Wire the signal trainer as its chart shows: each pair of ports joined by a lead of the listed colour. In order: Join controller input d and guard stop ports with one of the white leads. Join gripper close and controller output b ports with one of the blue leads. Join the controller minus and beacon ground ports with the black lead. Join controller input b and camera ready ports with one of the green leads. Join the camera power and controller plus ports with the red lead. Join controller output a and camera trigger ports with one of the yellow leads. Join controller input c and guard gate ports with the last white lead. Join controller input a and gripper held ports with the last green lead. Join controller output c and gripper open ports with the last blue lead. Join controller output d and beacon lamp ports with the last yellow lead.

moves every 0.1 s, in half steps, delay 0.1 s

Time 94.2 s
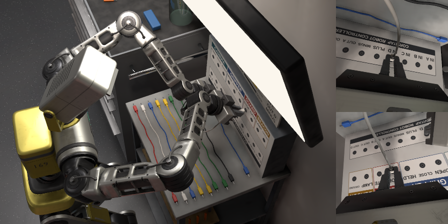C556 R561849490569567529461500592012e505801406 L548874520569567529462500592012e466804550

hold
hold
hold
hold
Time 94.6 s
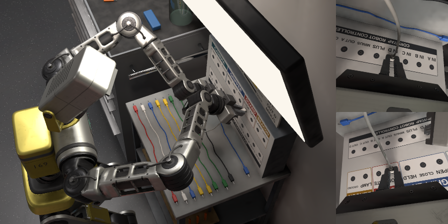C556 R562849490569566528461501592012e505801406 L550874521569566529462500592012e466805550

hold
L515500508
L520500509
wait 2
R506500501502500500500 L507500505500500498500
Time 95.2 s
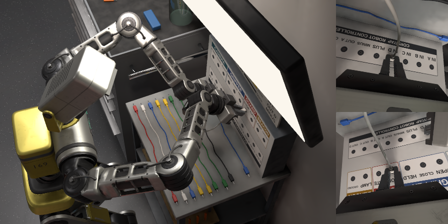C556 R562849490569566528461501592012e505801406 L550874521569567529462500592012e466805549

R498500498 L498498500500500500500
R495500497500500500500 L496498501
L496498501
hold
hold
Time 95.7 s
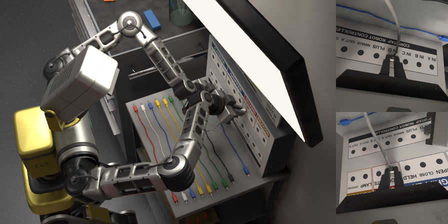C556 R562849490569566529461500592012e505800406 L550874521569567528462500592012e466804550

R500500498500500500514 L498498500500498500514
R500498500 L500498502
R498496498 L498496500
R492492497 L492492497
R478486489 L477486491
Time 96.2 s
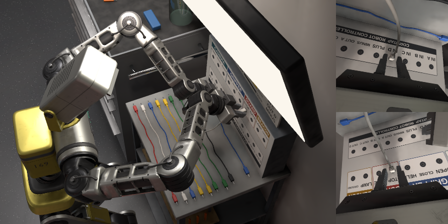C556 R561849490569566529461500592026e505800405 L549873521569567529461500592026e465804550

R463482483500502500500 L460480488
R446482475500504500500e484472474 L441476484500498500500
R433486469498506502500 L424478480500494500500
R422494461498510502500 L412488476500490500500
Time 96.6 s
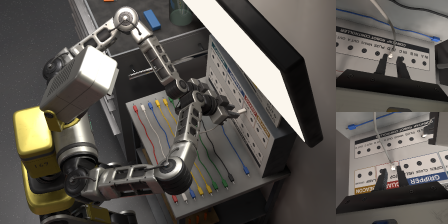C556 R554845486569566528462500593026e502797401 L541870518569567529461500592026e462800552

R415502456500516500500 L405500473500484502500e496474484
R412508450500522500500 L403510473500478502500
R413514446500526500500 L401518474500472500500
R425520444500530502500 L407522483500470500500
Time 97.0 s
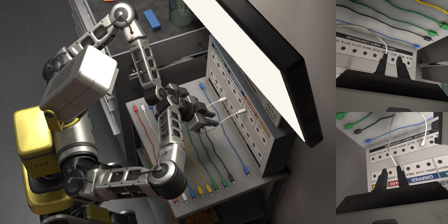C556 R536845477572566520473500596026e499791396 L521869513565567536451500587026e461794549

R439526444500532502500 L418524493498470500500
R459540451502532502500 L436528507498468498500
R480552458504534501500e509508523 L454530519497466496500
R499562466506536499500 L474530528495464497500
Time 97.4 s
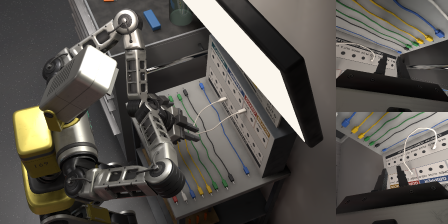C556 R522852464574567502498498600026e499790398 L502874512555566551430503571026e466798542

R510566470508536499500 L485530535493462497500
R516570471508536499500 L488530540495462495500
R518570469508536499500 L488530542497464492500
R520570467508536497500 L486528544497464492500
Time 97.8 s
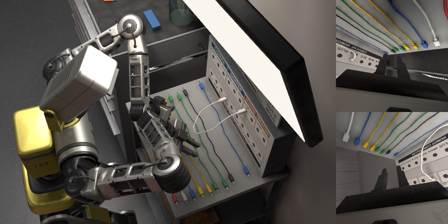C556 R524865458574566488522493597026e503796403 L498880518543567561415507552026e468802544

R519568465508536497500 L486528546497464492500
R521568463508536497500 L487528548497464492500e499518518
R523564464506536497500 L489528548497466492500
R533554475506532497500 L505524546499470494500
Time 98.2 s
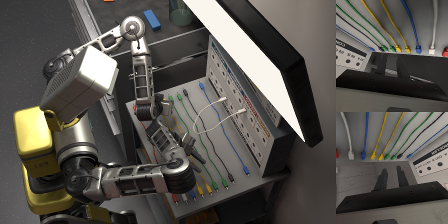C556 R529882449569566470551486585026e508809407 L495887530527566570404515523026e468808548

R543542488504526497500 L523518545499474496500
R557526502502522498500 L544512542500480498500
R567512515502518498500 L562506542500486498500
R572506524502514500500 L574504538500488498500
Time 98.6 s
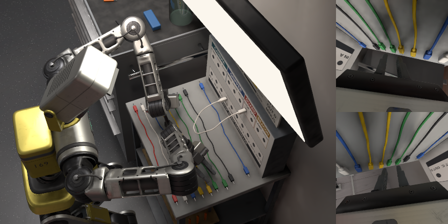C556 R540890447563565458567483573026e509816411 L502891540516566574402517505026e468812551

R575504528500514500500 L578502537500490500500
R579502529500514500500 L580502537500492500500
R577500529500512500500 L578500537500492500500
R568500525502510500500 L571500530500492500500
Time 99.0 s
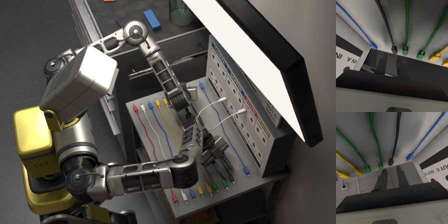C556 R556891453557565451575483564026e509821420 L519891548509566575402517497026e470816548

R558500522502510500500 L562500525500494498500
R541500516500506500500 L545500518500496498500e510528486
R526498512500502500500 L528500510e504526497
R513498506 L513500504500500500500
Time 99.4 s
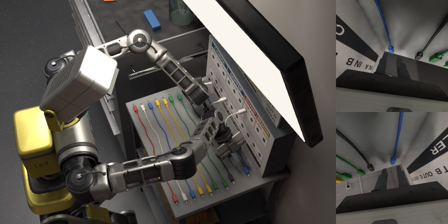C556 R567891457554566447579483559026e508826428 L530892554505566575402518492026e472822545

R504498501500500498500
hold
hold
R500510502 L500510500
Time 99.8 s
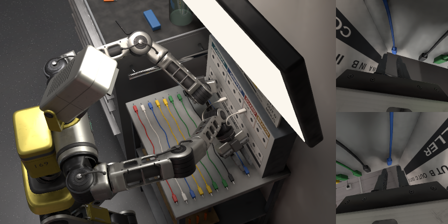C556 R568891458554566447579483559026e508826428 L531891554506566575402517492026e472823545

R502520502 L502520502
R502526502 L502524502
R502522502 L502520500
R500514502 L500512500
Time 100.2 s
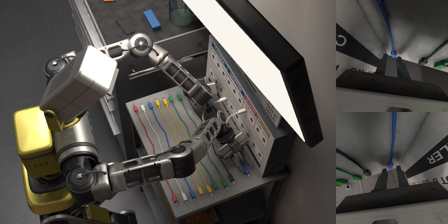C556 R569895458554565447579483559026e508828430 L532895554506566575402518492026e473825544

L500504500
R500500500
hold
R500498500500502500474 L500500500500500500474
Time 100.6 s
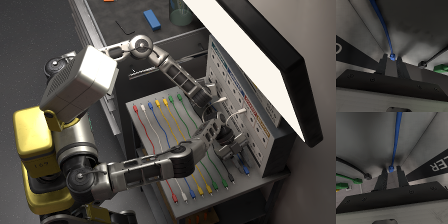C556 R569896458554565447579483559026e508830430 L532896554506566575402518492026e473826544

hold
hold
hold
hold
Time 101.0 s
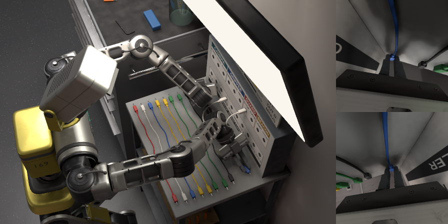C556 R569896458554565447579483558012e508830431 L532896554506566575402518492012e473826544

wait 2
R500496498 L500492500
R495488497500498502500 L496484499
R485474494500496502500 L485472492500502502500
R470468490498496502500 L469464484501504504500
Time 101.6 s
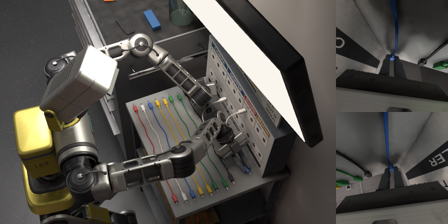C556 R568894458554566447579483559012e508828429 L531894554506566575402518492012e473825544

R451466483497492505500 L452460473499506506500
R436468475495488507500 L434458463499506508500
R423472469493486509500 L421460455500508512500
R415478468491484509500 L414462452500510514500
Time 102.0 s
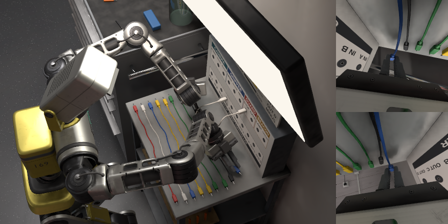C556 R554886453556566450574489567012e509817417 L517884546507567574401511499012e468814550

R413480468491484509500e494460458 L412464450500512512500
R415480470491484509500 L416464449502514512500
R426480476491480507500 L432462449501516510500e493450481
R439482484493476505500 L452460446501520508500e495440466
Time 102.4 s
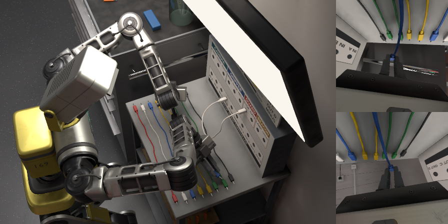C556 R538882447558567453565496576012e508811410 L501877536509567574400504508012e466808552

R457484496496472503500 L476458443501526506500e492434457
R473486508498466502500 L498456442501532504500e492444457
R482484515498464502500 L512452440500534502500e491458467
R486484518498464500500 L516452441500536502500
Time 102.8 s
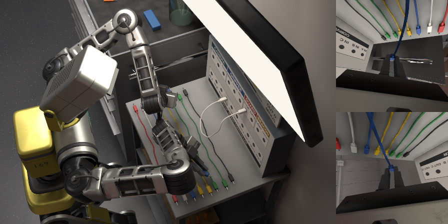C556 R529879447566567466546500589012e507806405 L497867524522567571404501529012e464795544

R488486518500462500500 L518454443500538500500
R490486518500462500500 L520452443500538500500
R490484516500462500500 L520452443500538500500
R490486518500462500500 L522454444500538500500
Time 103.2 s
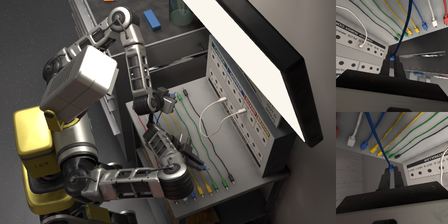C556 R526875451574567488515500599012e504801398 L502855509543567561419500558012e461787539

R498488527500462500500 L531458449500538500500
R509490535500462500500 L542464456500538500500
R529492546500462500500 L560476469500538500500
R546496554502464500500 L576488481500538498500
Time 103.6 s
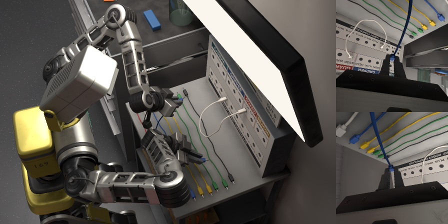C556 R529873458574567510486501599012e502800392 L511848500559567546439499579012e460785539

R563500558500468502500 L589496497498534498500e506528531
R573502556500472502500 L592500511498528500500
R580502549502478500500e506506515 L590504524500520500500
R581502541502486498500e509508521 L585504530500514500500
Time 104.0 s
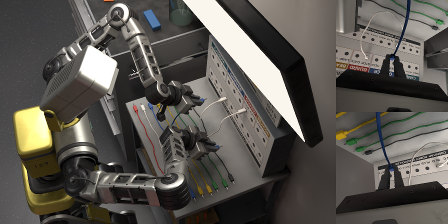C556 R544873470570567525466500594012e503801393 L531847501567567532457500590012e461791545

R573502532500492500500e514526516 L575504530500508500500
R562502525500496500500e514530512 L564502527500504498500
R545500518502498500500 L545502520
R526500512 L526502514500502500500
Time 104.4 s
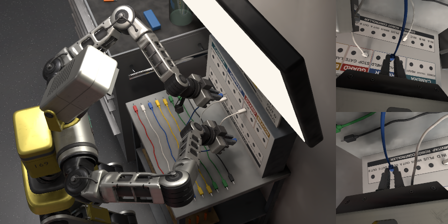C556 R557873476569567528462500592012e505805396 L544848506568567529461500592012e463794546

R513500504500500500500 L513500506
L504500501
R500500500
hold
hold
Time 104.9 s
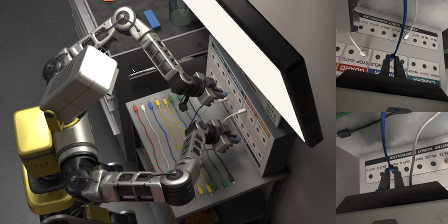C556 R559873477569567529461500592012e506806398 L546848507569567529462500592012e463796546

hold
hold
R507500503 L508502503
R513500508 L517504506
R518500510 L519504507
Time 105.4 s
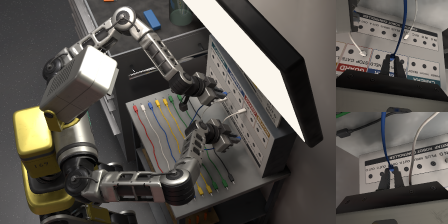C556 R559873477569567529461500592012e506806398 L547848508569567529461500592012e464796546

R519500507 L519502507
R519500507 L519500507500500498500
R519500507 L517500508
R515500506 L513500506
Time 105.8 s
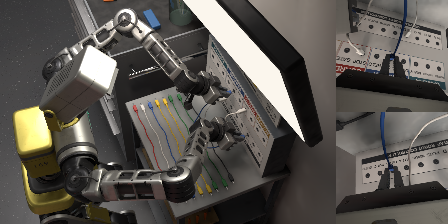C556 R563873479569567528461500592012e506807401 L551849509569567529461500592012e465798545

L511500505
hold
hold
hold
